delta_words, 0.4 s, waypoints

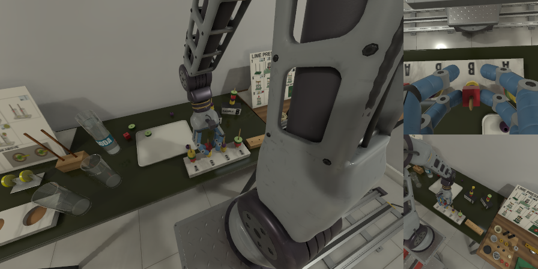R 31 411 302, 20 92 -34, -93 6 -37, 25, tips 18 -21 147, 18 20 147, -18 18 146, -18 -17 145. Base. Head -21 48. Camera 519, 0 75 66, 100 0 0

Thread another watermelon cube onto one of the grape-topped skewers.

R right 0 tipleft 1 open 9t500496500i500504500m500502498r500498499 B500500500
